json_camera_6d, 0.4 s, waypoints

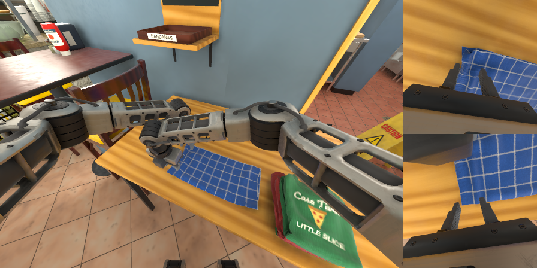R -118 124 534, 6 60 80, 92 27 -27, 42. L -66 51 616, 4 64 77, 92 28 -28, 42. Base. Head 0 45. Camera 522, 0 -71 -71
{"right": {"position": [-0.118, 0.124, 0.534], "rotation": [0.383, -0.754, 0.533, 0.922, 0.274, -0.275], "gripper": 0.042}, "left": {"position": [-0.066, 0.051, 0.616], "rotation": [0.389, -0.719, 0.576, 0.920, 0.275, -0.278], "gripper": 0.042}, "base": [0.000, 0.000, 0.000], "head": [-0.001, 0.786]}

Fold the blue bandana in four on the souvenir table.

{"right": {"position": [-0.114, 0.122, 0.532], "rotation": [0.387, -0.723, 0.572, 0.921, 0.275, -0.275], "gripper": 0.042}, "left": {"position": [-0.065, 0.036, 0.605], "rotation": [0.391, -0.665, 0.636, 0.920, 0.276, -0.277], "gripper": 0.042}, "base": [0.000, 0.000, 0.000], "head": [-0.001, 0.786]}
